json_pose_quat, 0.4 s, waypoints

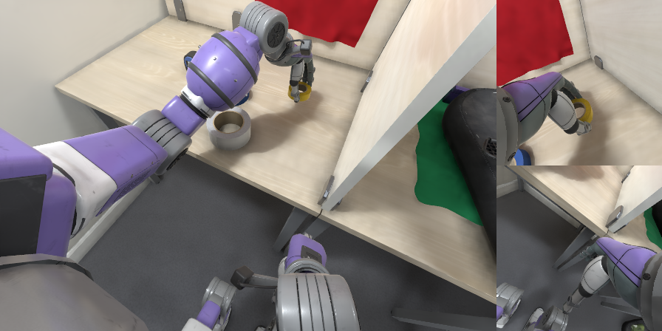R 248 -18 -28, -23 0 -97, 97 0 -23, 96, tips 15 -12 123, 21 106 124, 4 106 125, -13 107 122. L 660 127 72, 1 -29 -96, -100 7 -4, 52, tips 16 -12 124, 22 -78 126, 4 -81 126, -12 -77 122. Camera 175 33 435, 46 25 -85, 48 -88 0
{"right": {"position": [0.248, -0.018, -0.028], "rotation": [0.082, -0.702, -0.703, 0.082], "gripper": 0.096, "thumb": [0.015, -0.012, 0.123], "index": [0.021, 0.106, 0.124], "middle": [0.004, 0.106, 0.125], "ring": [-0.013, 0.107, 0.122]}, "left": {"position": [0.660, 0.127, 0.072], "rotation": [0.095, 0.671, -0.726, 0.113], "gripper": 0.052, "thumb": [0.016, -0.012, 0.124], "index": [0.022, -0.078, 0.126], "middle": [0.004, -0.081, 0.126], "ring": [-0.012, -0.077, 0.122]}}

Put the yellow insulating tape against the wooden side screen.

{"left": {"position": [0.716, 0.047, 0.048], "rotation": [0.099, 0.651, -0.744, 0.116], "gripper": 0.038, "thumb": [0.016, -0.034, 0.121], "index": [0.021, -0.064, 0.123], "middle": [0.004, -0.073, 0.123], "ring": [-0.012, -0.076, 0.122]}}
